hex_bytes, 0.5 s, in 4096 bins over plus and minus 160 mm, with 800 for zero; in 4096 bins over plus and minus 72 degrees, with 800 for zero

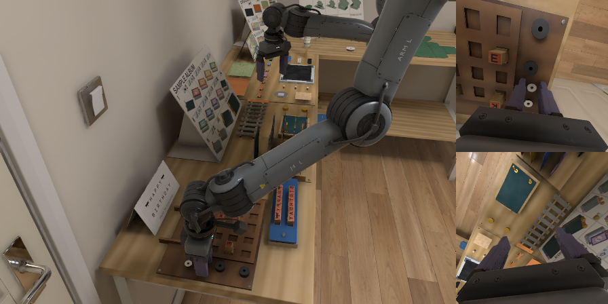R 150 526 1220, 0 100 0, -84 0 -55, 94. L -72 716 534, 0 100 0, -21 0 -98, 28. Base. Camera 735, -1 58 81, 100 2 0

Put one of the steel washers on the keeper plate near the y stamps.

8008008008008008000007FD8027E6800800800FFF800800800
